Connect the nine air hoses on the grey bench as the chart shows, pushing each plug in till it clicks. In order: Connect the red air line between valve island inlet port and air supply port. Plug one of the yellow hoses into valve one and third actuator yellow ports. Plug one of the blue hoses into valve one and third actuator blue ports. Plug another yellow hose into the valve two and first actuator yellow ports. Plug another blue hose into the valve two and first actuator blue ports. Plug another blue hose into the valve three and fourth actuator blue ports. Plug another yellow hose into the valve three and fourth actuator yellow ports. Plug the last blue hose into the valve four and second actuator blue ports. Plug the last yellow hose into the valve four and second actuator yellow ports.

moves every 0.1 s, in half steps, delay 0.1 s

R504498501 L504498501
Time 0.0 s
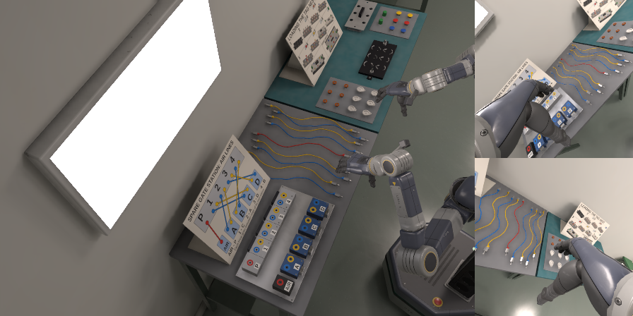C557 R615840519500600500427500569096t515488623i521606624m504606625r487607622l472604602e692815549 L569828436500600500573500431096t515512623i521394624m504394625r487393622l472396602e602825358

Rm500498500
Ri498500500m500481499r500489501l500498501
Ri496500500m500456485r500458494l502476507
Ri495500500m502445462r502437467l506446496
Rm502460457r503450448l507440468
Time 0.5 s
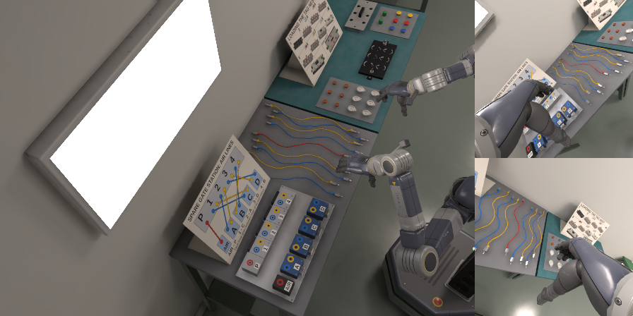C557 R615840519500600500427500569086t515488623i518605624m504571617r487576620l473588608e692815549 L569828436501600500573499431096t515512623i521394624m504394625r487393622l472396602e602825359

Ri498500500m502483470l505463455
Rl501489465
Rm500499494l500500486
Rm500500495r500501495l500501494
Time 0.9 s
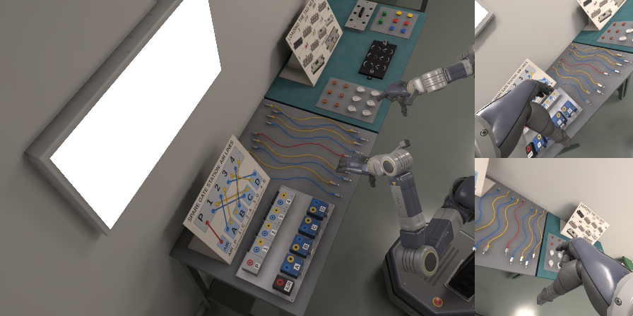C557 R615840519500600500427500569072t515488623i515605624m506543579r490539571l479538566e692814549 L569828436500600500573499431096t515512623i521394624m504394625r487393622l472396602e602825359

Lm500502500
Rr500500498 Li498500500m500519499r500511501l500502501
Rr500500499 Li496500500m500544485r500542494l502524507
Li495500500m501555462r502563467l506554496
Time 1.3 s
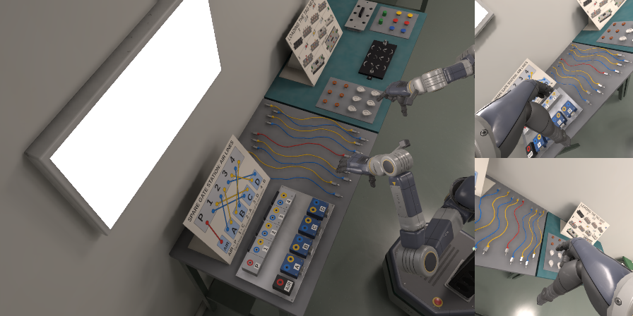C557 R615840519500600500427500569072t515488623i515606624m506543574r490540567l479539560e692815549 L569828436500600500573499431096t515512623i520394624m504407625r487401622l472398603e602825359

Lm502540457r503550448l507560468
Li498500500m502517470l505537455
Ll501511465
Lm500501494l500500486
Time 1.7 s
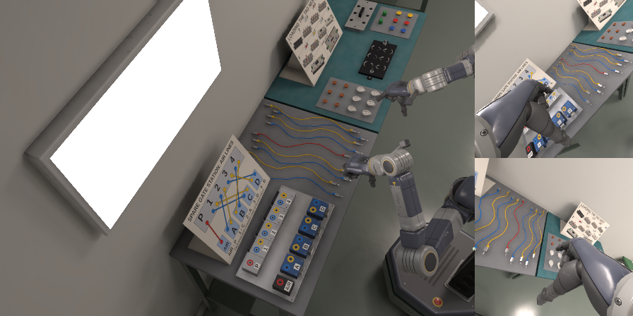C557 R615840519500600500427500569072t515488623i515606624m506543574r490540566l479539560e692815549 L569828436500600500573499431071t515512623i516395624m506456580r490461572l479462570e602825359

Lm500500495r500499495l500499494
R504500501
R504504503500498498500 Lr500500498
R504508509501494496500 Lr500500499
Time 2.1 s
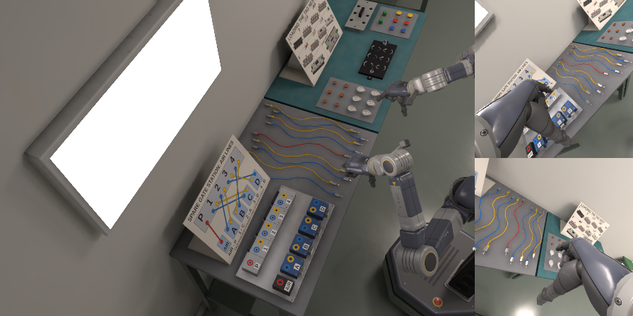C557 R615840519500600500427500569072t515488623i515606624m506543574r490540566l479539560e692815549 L569828436500600500573499431072t515512623i515394624m506457575r490460567l479461560e602825359

R507512516499490494500
R510518522498486491500
R513524529498484489500e522512515
R514526533498480489500e527514518
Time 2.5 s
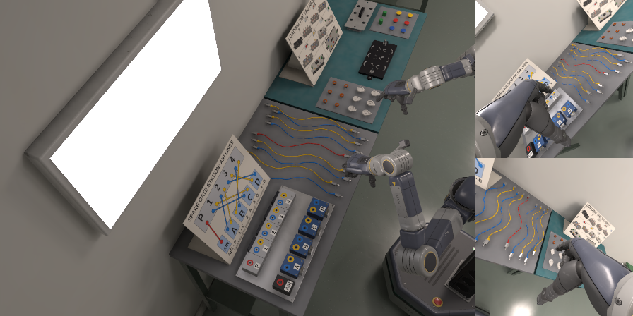C557 R616844523506600499422505562072t515488623i515606624m506543574r490540566l479539560e694817550 L569828436500600500573499431072t515512623i515394624m506457574r490460566l479461560e602825359

R517530538498476489500e533520521
R520534545496472487500e534524521
R521538549496468487500e540528522
R524540554496466491500e543528521
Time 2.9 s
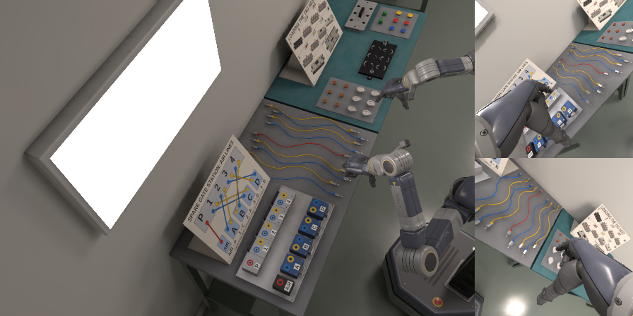C557 R620851532516599500412514546072t515488623i515606624m506543574r490540566l479539560e700821555 L570828436500600500573499431072t515512623i515394624m506457574r490460566l479461560e602825359

R527540557495464495500e551534522
R529540561496464497500e553532519
R532542564496462501500e554536517
R534542566497460504500e562536515
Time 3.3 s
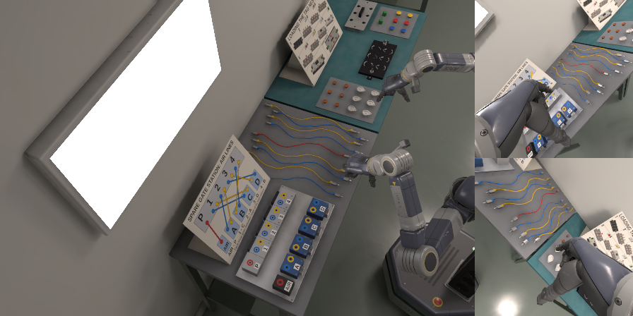C557 R625860545520598502404519520072t515488623i515606624m506543574r490540566l479539560e711827559 L570828436501600500573499431072t515512623i515394624m506457574r490460566l479461560e602825358

R536540566500462510500e563536511
R537540569501464515500e566542507
R539538571503464517500e565542503
R541538571508466520500e564540498
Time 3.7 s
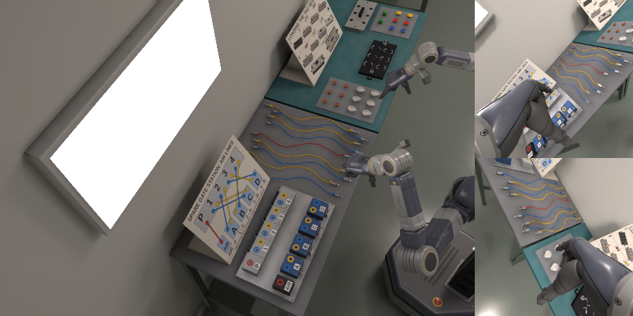C557 R632869560511599505401511492072t515488623i515606624m506543574r490540566l479539560e725835562 L570828436500600500573499431072t515512623i515394624m506457574r490460566l479461560e602825358

R541536571512470523500e569540493 L502500498
R543532572513474525500e567538489
R545530572517478526500e562538486
R547526573521482527500e561540482
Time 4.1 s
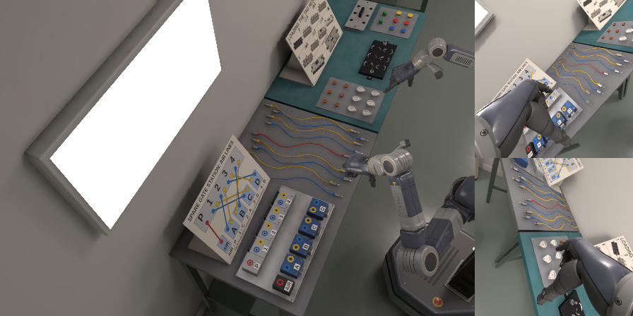C557 R640877576491599514404496471072t515488623i515606624m506543574r490540566l479539560e739844560 L570828436500600500573499431072t515512623i515394624m506457574r490460566l479461560e602825358

R547524569523486527500e555536480
R548522567525488526500e551534478
R551520563526492522500e546534477
R551518561527496520500e544528476
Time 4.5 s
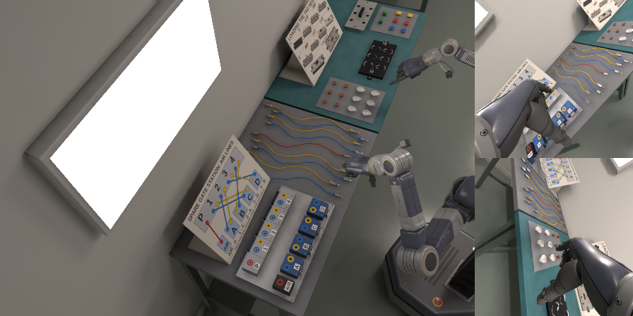C557 R649882592470591529410484460072t515488623i515606624m506543574r490540566l479539560e752852556 L570828436500600500573499431072t515512623i515394624m506457574r490460566l479461560e602825358

R548516557527498518500e540524475
R547512550525500515500e533524476
R544510544522502513500e529522477
R540510537521504508500e524518480
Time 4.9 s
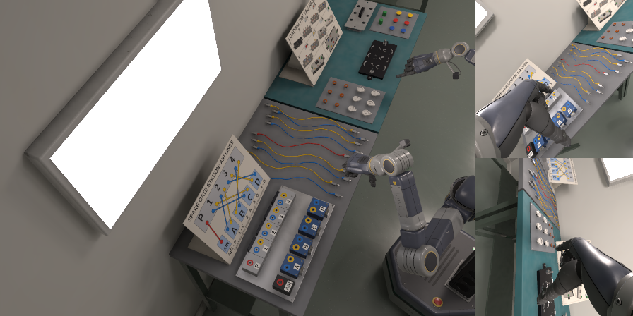C557 R658885604460581544412480456072t515488623i515606624m506543574r490540566l479539560e761858550 L570828437500600500573499431072t515512623i515394624m506457574r490460566l479461560e602825358

R535508529519504506500e520514484
R530506524515502505500e515512487
R523504519511502504500e510510490
R516502511507502504500e505508493
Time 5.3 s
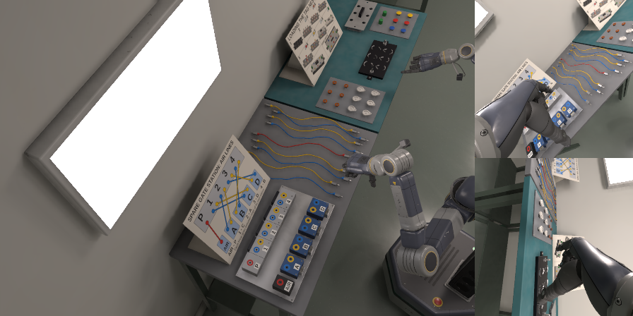C557 R665886611457571555412482455072t515488623i515606624m506543574r490540566l479539560e766861546 L570828436500600500573499431072t515512623i515394624m506457574r490460566l479461560e602825359

hold
hold
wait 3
R503498496
hold
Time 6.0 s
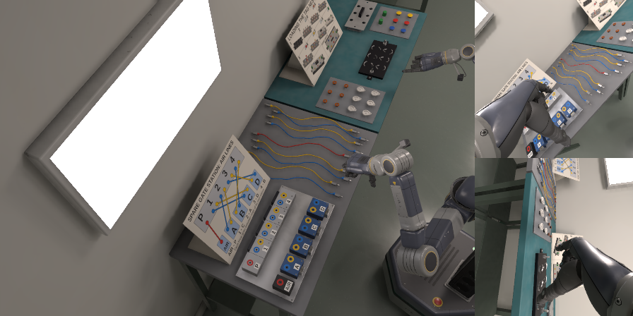C557 R667887613456569558412482455072t515488623i515606624m506543574r490540566l479539560e767862545 L570828437500600500573499431072t515512623i515394624m506457574r490460566l479461560e602825359

R502498498
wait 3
L500498500
L496498507504500501500
L492498521508500502500
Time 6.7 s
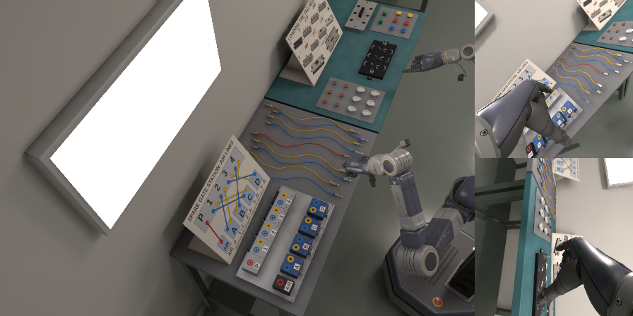C557 R667887613456569558412482455072t515488623i515606624m506543574r490540566l479539560e767862545 L569828437500600500573500431072t515512623i515394624m506457574r490460566l479461560e602825359

L487500532512502502500
L483498545514502503500
L480498557518502502500
L478496569522502502500
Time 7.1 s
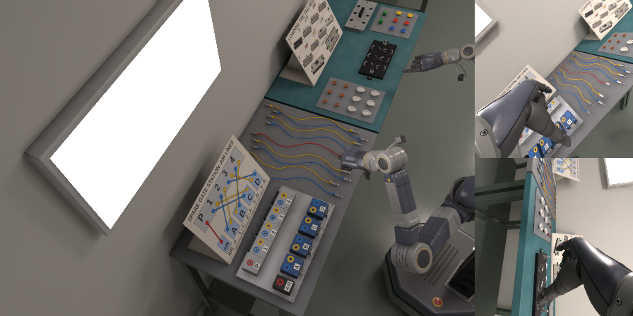C557 R667887613456569558412482455072t515488623i515606624m506543574r490540566l479539560e767862545 L566828446499600509572507431072t515512623i515394624m506457574r490460566l479461560e598827362

L478496581526504503500
L479496596528504502500e458534557
L483496607530504502500
L488498618533506500500
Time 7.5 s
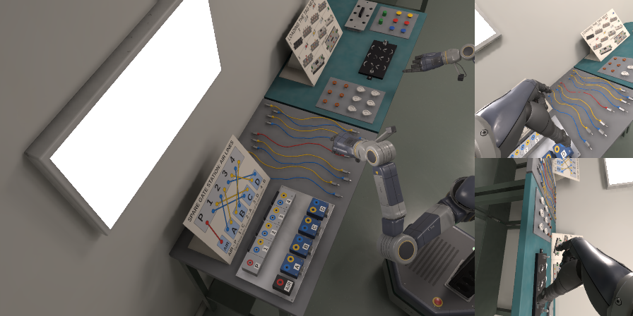C557 R667887613456569558412482455072t515488623i515606624m506543574r490540566l479539560e767862545 L561827466499596528570521432072t515512623i515394624m506457574r490460566l479461560e590832371

L497500628535508499500
L509500637537508497500
L524504646538510495500
L539506651536514495500
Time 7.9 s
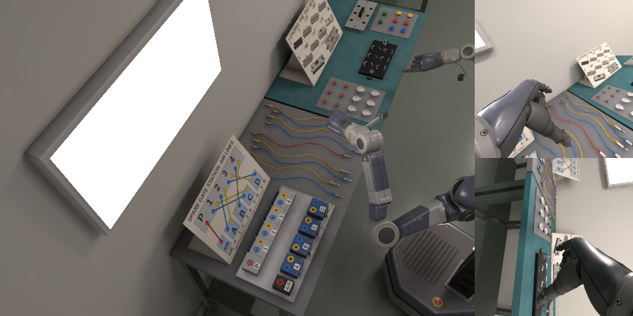C557 R667887613456569558412482455072t515488623i515606624m506543574r490540566l479539560e767862545 L561827496503586551566537435072t515512623i515394624m506457574r490460566l479461560e583840388

L557510654536516495500
L577514654536518493500e499550606
L600518653536520491500e509550606
L624520645535524491500e521552610
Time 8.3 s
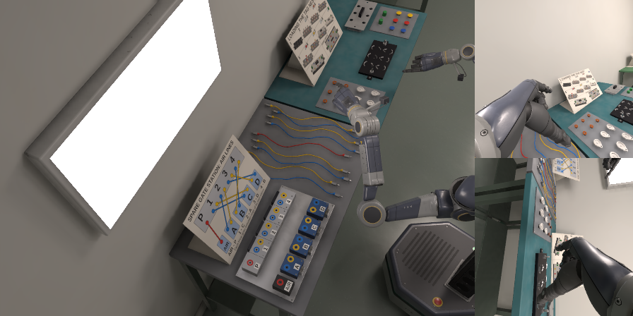C557 R667887613456569558412482455072t515488623i515606624m506543574r490540566l479539560e767862545 L572828527513572568561548437072t515512623i515394624m506457574r490460566l479461560e580850410

L646524635532528492500e533554611
L656524627532528492500e540544606
L650512616534524493500e541522598
L623494598535518497500e536496585
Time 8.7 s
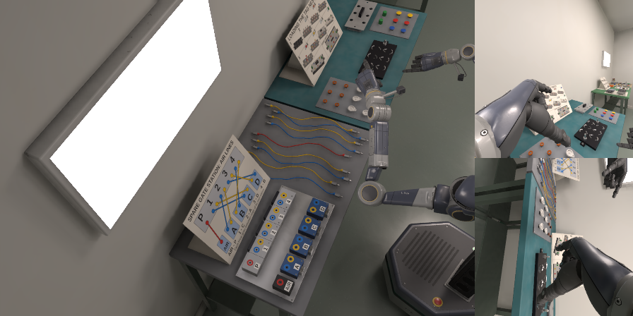C557 R668887613456569558412482455072t515488623i515606624m506543574r490540566l479539560e767862545 L607833561534550579551561439072t515512623i515394624m506457574r490460566l479461560e586860434

L597480577532518502500e529478569
L586476560527522507500e527468560
L587480546522528511500e525460556
L595494535514534513500e527462550
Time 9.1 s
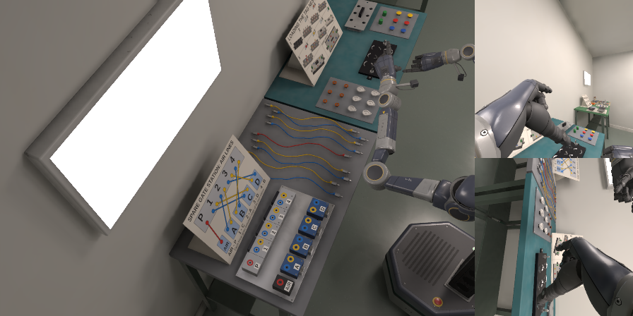C557 R668887613456569558412482455072t515488623i515606624m506543574r490540566l479539560e767862545 L629829578546534582540575447072t515512623i515394624m506457574r490460566l479461560e593856450

L599510524505536517500e529464549
L597522515496538518500e530464543
L588532510490536518500e531464539
L577542503484532521500e531466537
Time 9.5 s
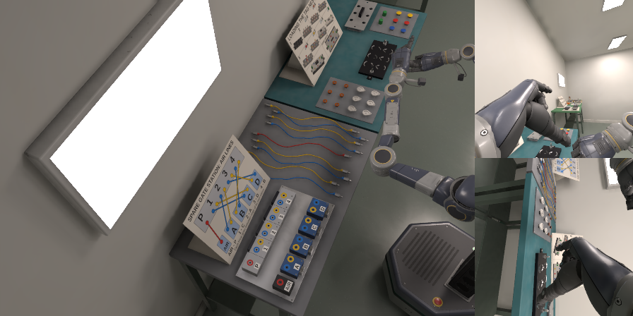C557 R668887613456569558412482455072t515488623i515606624m506543574r490540566l479539560e767862545 L650833583563540567514579440072t515512623i515394624m506457574r490460566l479461560e598848460

L566548499479528522500e532468535
L550550496475524522500e529470526
L538548493473518521500e528472524
L526544493474514519500e527474520
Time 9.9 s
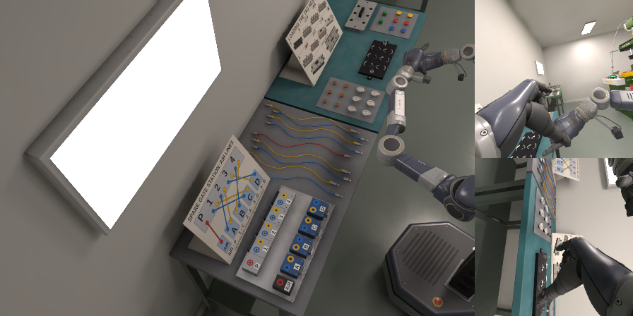C557 R668887613456569558412482455072t515488623i515606624m506543574r490540566l479539560e767862545 L664844583566560545489568427072t515512623i515394624m506457574r490460566l479461560e605841467

L518538493476510518500e527478520
L510532492478506516500e523480517
L505526493481502514500e518486510
L501518494485500511500e515490509
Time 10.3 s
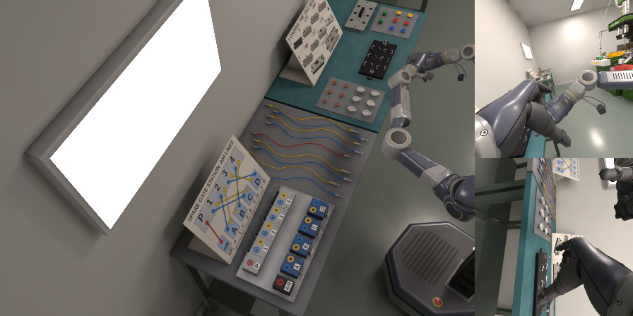C557 R668887613456569558412482455072t515488623i515606624m506543574r490540566l479539560e767862545 L667853582561573530477553419072t515512623i515394624m506457574r490460566l479461560e610836471

L499512494490500508500e511494506
L499508494
hold
hold
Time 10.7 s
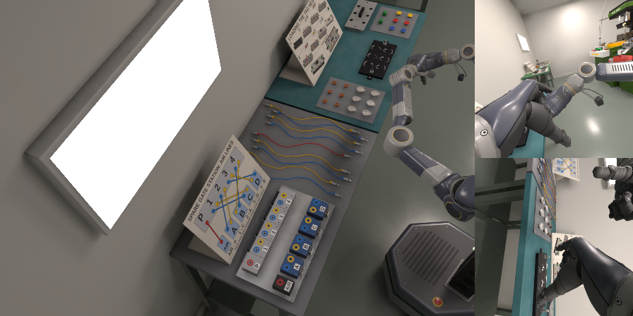C557 R668887613456569558412482455072t515488623i515606624m506543574r490540566l479539560e767862545 L667856581557579524474545415072t515512623i515394624m506457574r490460566l479461560e611834472

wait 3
L501496494
L502496492
hold
hold
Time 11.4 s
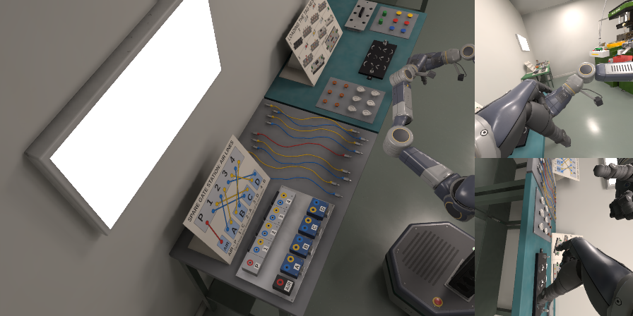C557 R668887613456569558412482455072t515488623i515606624m506543574r490540566l479539560e767862545 L667856581557579524474545415072t515512623i515394624m506457574r490460566l479461560e611834472

hold
R501494496 L499496496
R501484496e498486502 L499486496e505488503
R500474498e498474502 L501476496e505476505
R498476498e496476501 L501474496e505476505
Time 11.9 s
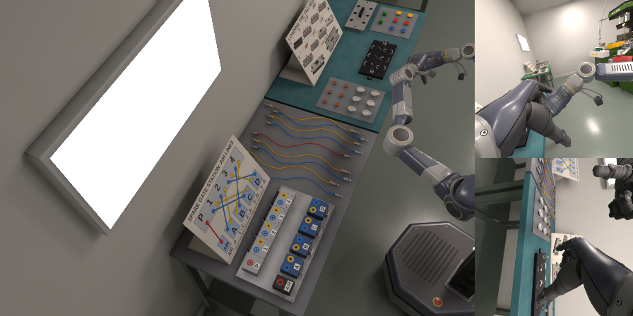C557 R668885613456569558412482455072t515488623i515606624m506543574r490540566l479539560e768861545 L667854581557579524474545415072t515512623i515394624m506457574r490460566l479461560e611833471

R499488496 L501486496
hold
R500498498
L501498496
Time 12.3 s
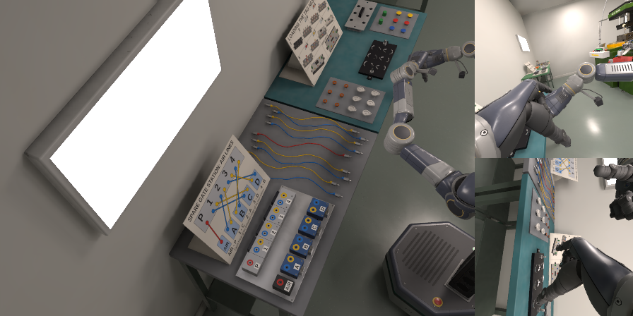C557 R667883613456569558412482455072t515488623i515606624m506543574r490540566l479539560e767858545 L667852581557579524474545415072t515512623i515394624m506457574r490460566l479461560e611829471

hold
hold
B504503505
B511508514
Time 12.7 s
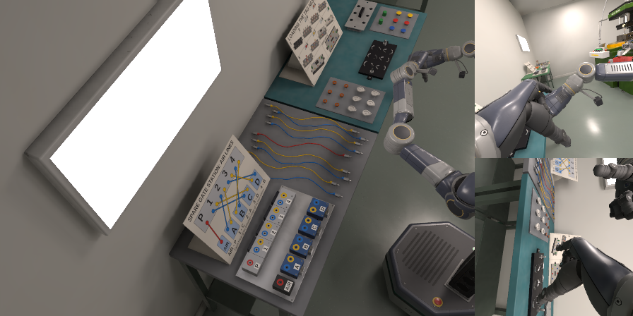C557 R667882613456569558412482455072t515488623i515606624m506543574r490540566l479539560e767858545 L667852581556579524474545415072t515512623i515394624m506457574r490460566l479461560e611829471

B520515524
B528521534
B535527543
B541532551
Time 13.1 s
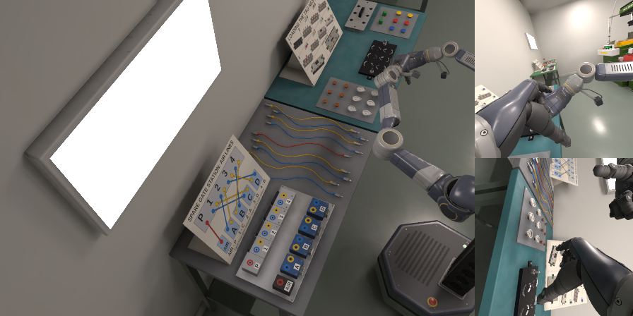C557 R641882611451569554417481448072t515488623i515606624m506543574r490540566l479539560e750858550 L643852578554579529481545413072t515512623i515394624m506457574r490460566l479461560e599829466

L501498494500502500500 B546536558
B549539562
L501496496500500500500 B551541565
L503496495 B552542567
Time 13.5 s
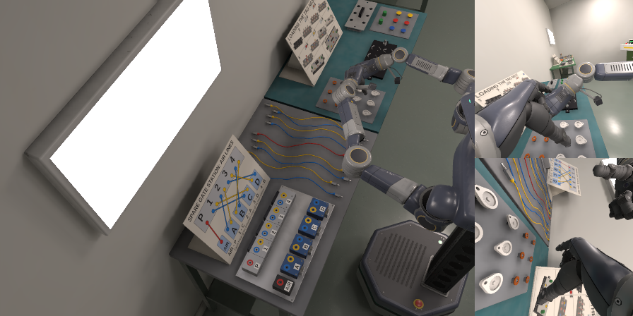C557 R584883598443569544427482434072t515488623i515606624m506543574r490540566l479539560e705858558 L592852566549579538497545411072t515512623i515394624m506457574r490460566l479461560e570829449

B552542567
B550540564
B547537560
B543534554
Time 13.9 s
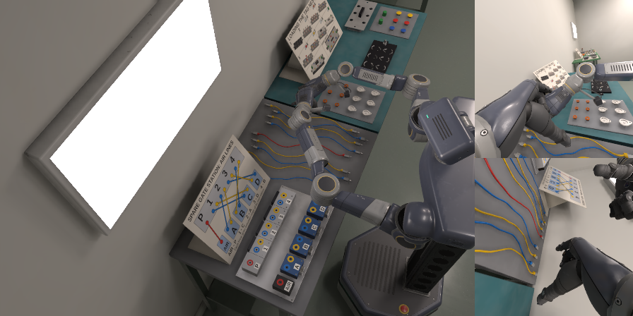C557 R525883572435569532441482421072t515488623i515606624m506543574r490540566l479539560e652858557 L539852542540579547515545412072t515512623i515394624m506457574r490460566l479461560e541829423

B538529547
B531524539
B524518530
B516512520
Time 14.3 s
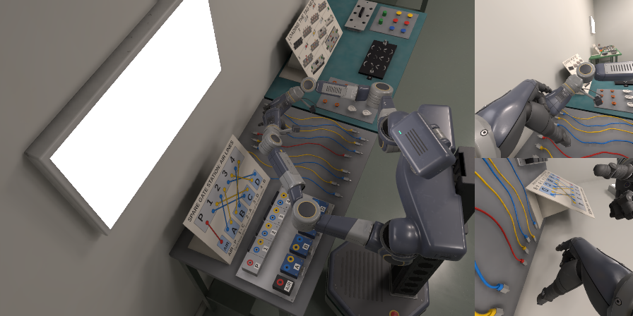C557 R489883548432569523453482414072t515488623i515606624m506543574r490540566l479539560e614858549 L507852520534579552526545415072t515512623i515394624m506457574r490460566l479461560e524829401

B507505509
L506498501
hold
hold
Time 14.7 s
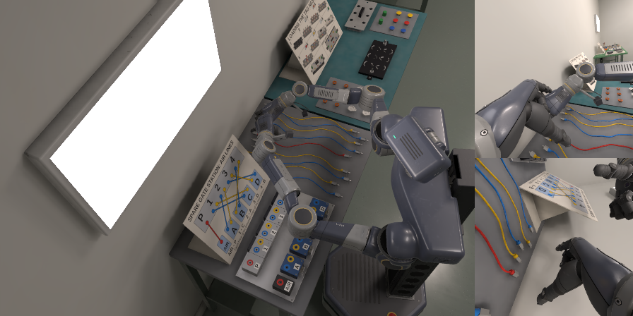C557 R483882543431569521455482413072t515488623i515606624m506543574r490540566l479539560e604858546 L502852516532579552528545415072t515512623i515394624m506457574r490460566l479461560e520829395

hold
hold
hold
hold
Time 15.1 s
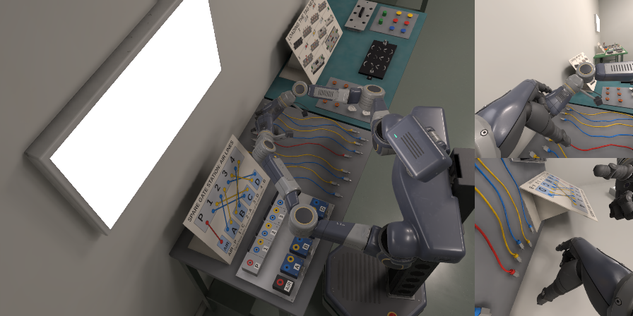C557 R483883543431569521455482413072t515488623i515606624m506543574r490540566l479539560e604858546 L501852516532579552529545415072t515512623i515394624m506457574r490460566l479461560e520829395

hold
R502500498t500506502i500494502 L513502496498504500500t500494502i500506502
R500502498502498500500t500512501i500489501 L525510497496506499500t500488502i500511502
R500504498504498501500i500488501 L544518497492512500500t500489501i500512501
